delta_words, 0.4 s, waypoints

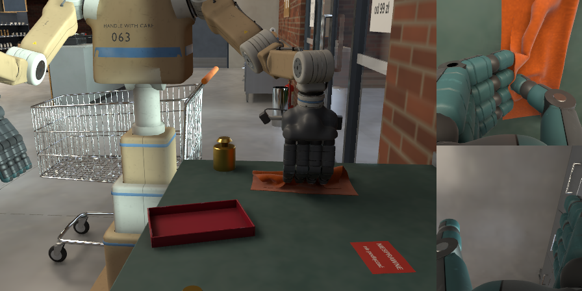R -578 323 962, 0 100 0, 100 0 -9, 156, tips 0 -96 181, 43 93 184, 14 93 184, -14 93 184, -43 93 184. L 209 357 967, 1 99 11, 12 -11 99, 0, tips 0 15 179, 43 -4 178, 14 -4 178, -14 -4 178, -43 -4 177. Camera 401, 0 28 96, 100 1 0

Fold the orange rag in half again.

R right 0 tipaway 0 L down 9 near 4 tipnear 1 cw 1t500485494i500510494m500510494r500510494l500510494
